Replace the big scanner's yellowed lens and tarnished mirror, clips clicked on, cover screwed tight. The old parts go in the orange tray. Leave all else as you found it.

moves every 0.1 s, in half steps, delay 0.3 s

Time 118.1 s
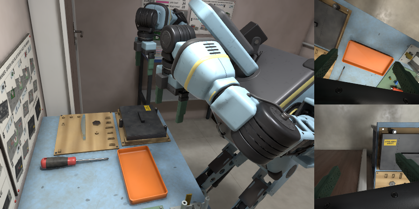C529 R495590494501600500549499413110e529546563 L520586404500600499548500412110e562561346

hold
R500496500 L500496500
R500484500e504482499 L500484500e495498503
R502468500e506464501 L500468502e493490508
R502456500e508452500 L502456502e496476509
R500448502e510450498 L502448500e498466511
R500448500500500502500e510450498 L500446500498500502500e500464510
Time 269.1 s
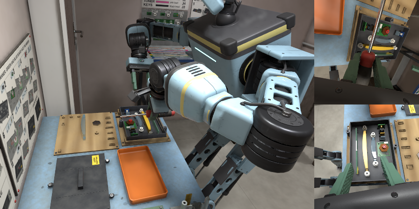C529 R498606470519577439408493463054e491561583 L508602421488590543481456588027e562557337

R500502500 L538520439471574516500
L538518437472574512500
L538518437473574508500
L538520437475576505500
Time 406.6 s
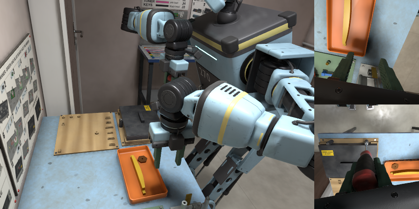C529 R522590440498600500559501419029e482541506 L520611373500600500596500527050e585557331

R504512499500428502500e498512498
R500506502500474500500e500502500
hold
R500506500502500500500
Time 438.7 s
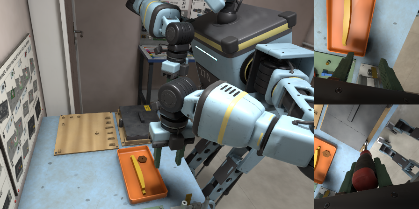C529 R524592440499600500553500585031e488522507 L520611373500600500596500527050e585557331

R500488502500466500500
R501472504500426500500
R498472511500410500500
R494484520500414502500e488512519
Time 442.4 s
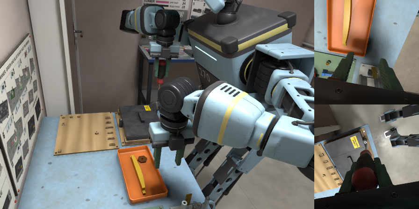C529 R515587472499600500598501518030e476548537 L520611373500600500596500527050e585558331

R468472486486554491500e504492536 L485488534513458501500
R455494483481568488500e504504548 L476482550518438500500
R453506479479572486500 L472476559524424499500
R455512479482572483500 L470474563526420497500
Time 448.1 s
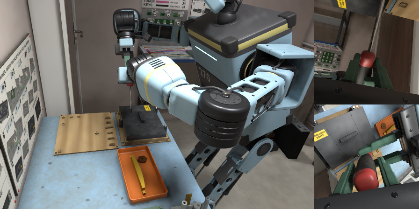C529 R484586458514585450507449414044e480559560 L484588459477557579404498474026e541557351

R502500502499490506500
hold
R500500500
hold
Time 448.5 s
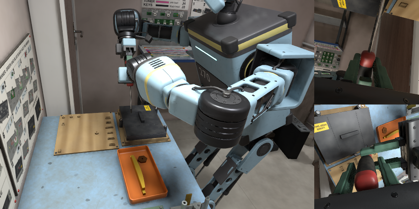C529 R484585458515585450524448418044e479560560 L484588458477557579404498474026e541557351

hold
R498502498500500500460
R498504498500500500460
R498504498500500500460
hold
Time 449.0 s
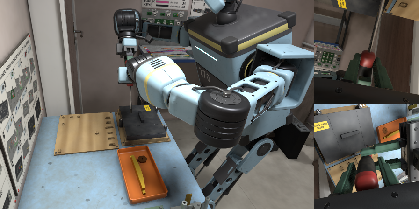C529 R484586458514585450525448418044e479560560 L484588458477557579404498474026e541557351

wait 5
L500498500500502502524
hold
L502500500500500500500
hold
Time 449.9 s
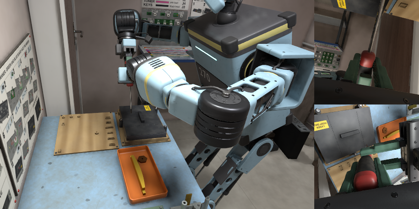C529 R484586458514585450525448418030e479560560 L484588459477558579404498473026e540557351

L503492487
L509476465
L517464443498502502500
L522462430494508509500
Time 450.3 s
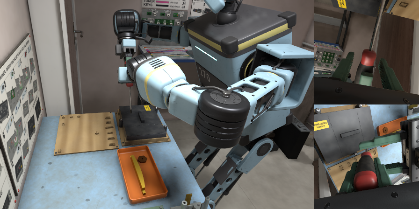C529 R484586458514586450525448418030e479560560 L484588459477557579403498474050e541557351

L527476425484520522500
L527500427471536537500
R508500507503490505500 L528520431463546547500
R521500514508472517500 L530528437461552549500
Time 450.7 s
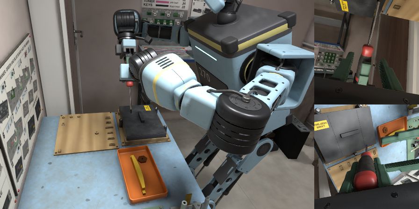C529 R484586458514585450525448418030e479560560 L488581448477558578403494476050e549555345

R535500519510452529500 L528530439461554547500
R544502523516438536500e495474485 L528530439462558545500
R547502527518432537500e494470479 L528530441464558540500
R549500529520428535500e493472475 L528530439463562538500
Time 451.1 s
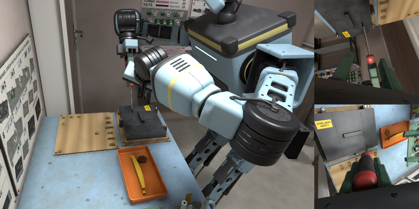C529 R486586459514587453535452420030e479560559 L493584433480569569408462511050e558556339

R547500529520428528500e493474469 L526530439465564536500
R547498529522426526500 L526528439464566534500
R547500529523426522500 L528530439465566530500
R547500529525426519500 L528528439467568527500e529496490
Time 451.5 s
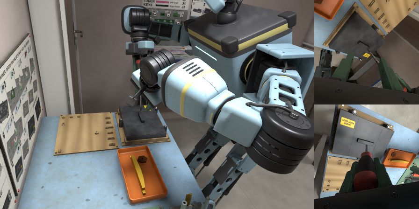C529 R496587465509595470579475445030e478554555 L499590420484581557439447558050e565557336

R542498526524432515500 L528528439468570525500e530496489
R535498519518444508500 L528528439468572523500e527498492
R523500513513464503500 L528528439469572519500
R509500506 L528526439470574514500
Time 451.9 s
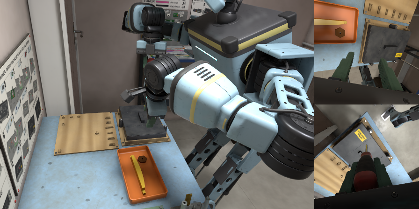C529 R505586471503599490600496494030e477549547 L505597406488590542488457590050e571557334

L528528437472576512500
R500498500500500500500 L528526437473576510500
L528526439475576505500
L528526439474576503500
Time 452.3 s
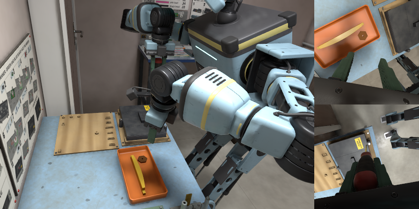C529 R511586474500600500598500522030e476547542 L511602393493596525543480588050e577557332

L525524446478568501500e520496498
L520518457481556498500
L512510471489536498500
L507506486496516499500
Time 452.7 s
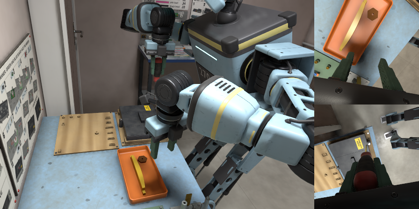C529 R511586474500600500597500522030e476547542 L517608380497600509585498553050e583558331

hold
hold
hold
R510510500498500500500
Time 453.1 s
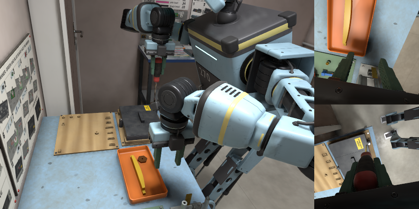C529 R511586474500600500598500522030e476547542 L520611373500600501596500527050e586558331

R518520498
R514520499
R504514499
R500512500
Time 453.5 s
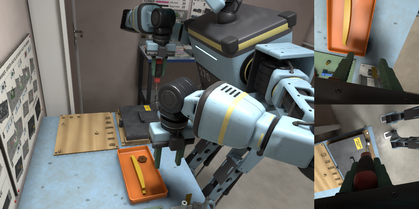C529 R512587474500600499598500522030e476547542 L520611373500600500596500527050e586558331

R500512500
R500508500
hold
hold
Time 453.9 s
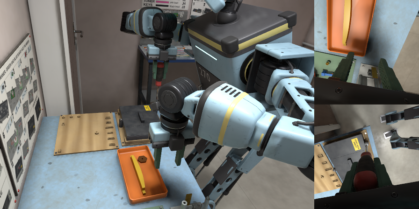C529 R513591474500600499597500522030e476550541 L520611373500600500596500527050e586558331

R500504500500550500500e501488504
R500504500500598500500
R500504500500616500500
R498504500500618500500e503480504
R498504500500620498500
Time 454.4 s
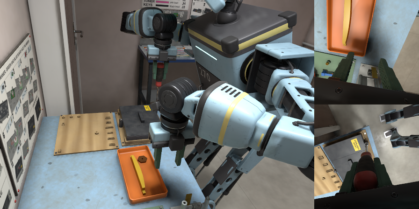C529 R513591474500600499600500508030e476549541 L520611373500600500596500527050e586558331

R498504500500622498500e504478507
R498504500500620500500
R500504500500620500500e505476503
R500504500500618500500
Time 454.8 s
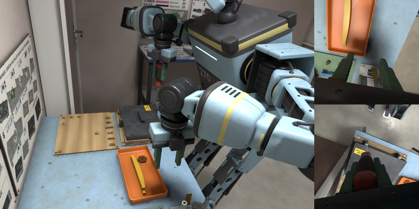C529 R513591474500600500571500429030e476545542 L520611373500600500596500527050e585558331

R498504500500620500500e505476505
R498504500498620498500
R500504500498620500500
R500504500500618500500e505476505
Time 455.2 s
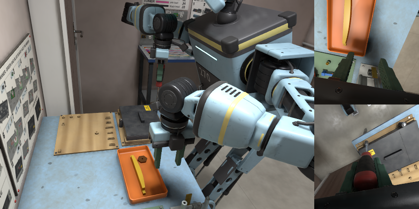C529 R513591474499600501491501400030e477539543 L520611373499600500596500527050e586558331

R500504500500620500500
R500504500500620500500e509470504
R500504500500620500500
R500504500498620498500
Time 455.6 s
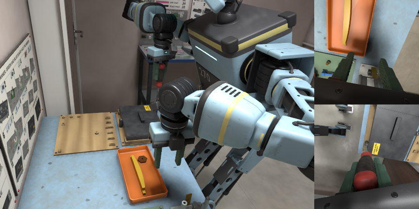C529 R513591475500600501417501444030e479535544 L520611373499600500596500527050e586558331

R502504500498620498500e511476504
R502504498500620500500
R502504498500620500500
R502504498500620498500e513468503
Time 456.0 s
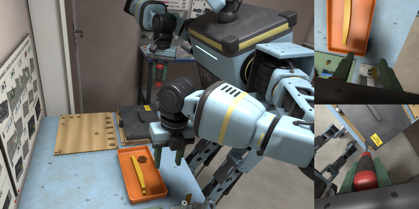C529 R513591475501600501404500528030e480529545 L520611373500600500596500527050e586558331

R500504498498620498500
R502504498498618498500
R502502498498612498500
R502492498500570498500
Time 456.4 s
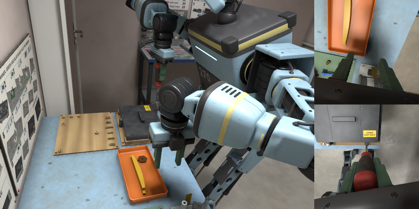C529 R513591475501600501461500592030e483522545 L520611373499600500596500527050e586558331

R500484498500518498500
R500486498498454500500e499502506
R500496500498406502500e490518502
R500500502500384502500
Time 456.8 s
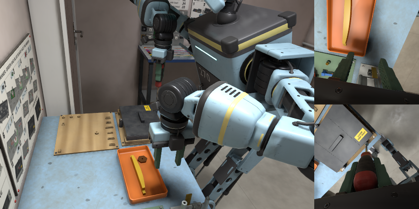C529 R513591475500600500533500595030e486517545 L520611373500600500596500527050e586558331

R498500502500380502500
R498500500500380502500e487530497
R498500502500380502500
R500500502500378502500
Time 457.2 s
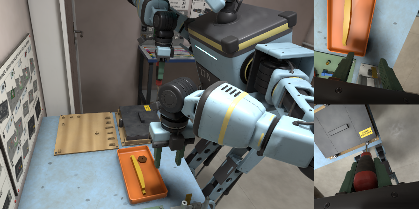C529 R514589474501600500478500597030e484521545 L520611373499600500596500527050e586558331

R500500500500380500500e489526498
R498500498500382500500
R498500500500380502500
R500502500500380502500e491528494
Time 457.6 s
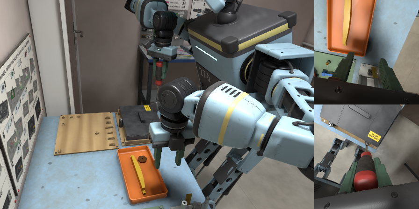C529 R513589475500600500410500543029e481528545 L520611373499600500596500527050e586558331

R500500500500380502500
R500500498500380500500e493524495
R500500498500380500500
R500500498500380502500
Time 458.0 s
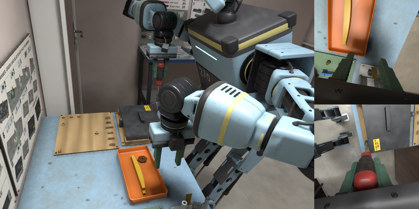C529 R513589475500600501410500457029e479534544 L520611373500600500596500527050e586558331

R500500500500380502500e493524497
R500500500500380502500
R500500500500380500500
R500502500500380500500e497524495
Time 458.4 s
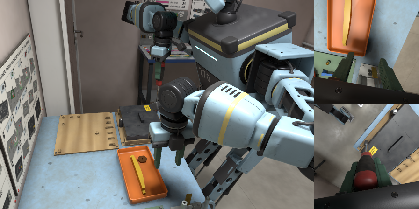C529 R513589474499600500477500403029e477540543 L520611373499600500596500527050e586558331

R500502500500380502500
R502508500500380502500
R502514500500386502500e497528495
R500512500500428502500e498516498
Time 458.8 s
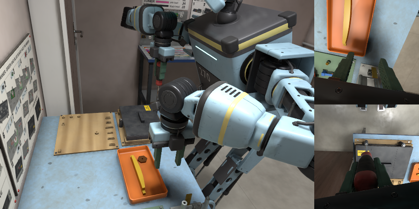C529 R513589474500600499562500421029e476545542 L520611373500600500596500527050e586558331

Re500506498
R500504500500496500500
hold
hold
